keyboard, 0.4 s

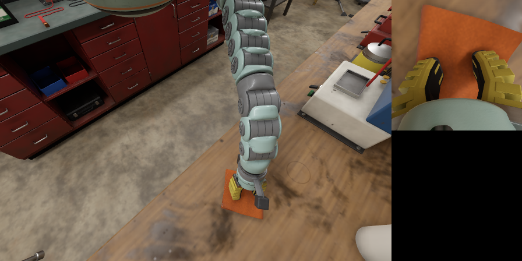R 147 504 101, 5 95 -31, -99 0 -17, 39. Camera 522, 0 85 52, 100 0 0

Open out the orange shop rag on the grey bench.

> x2
